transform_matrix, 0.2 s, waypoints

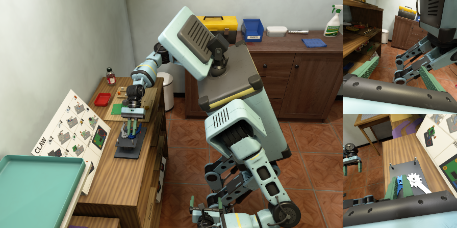R 515 39 945, 8 76 -65, 99 -11 0, 14. L 166 287 753, -8 -96 -27, -100 8 1, 110. Base. Camera 260 990 1839, 5 -77 -63, -100 -2 -4
right matrix: 0.069 0.994 0.082 0.515 0.644 -0.107 0.758 0.039 0.762 0.001 -0.648 0.945; gripper: 0.014
left matrix: -0.010 -0.996 -0.085 0.166 -0.271 0.084 -0.959 0.287 0.963 0.013 -0.270 0.753; gripper: 0.110
base: 0.000 0.000 0.000

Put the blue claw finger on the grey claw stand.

right matrix: 0.068 0.994 0.083 0.515 0.646 -0.107 0.756 0.039 0.761 0.002 -0.649 0.945; gripper: 0.029
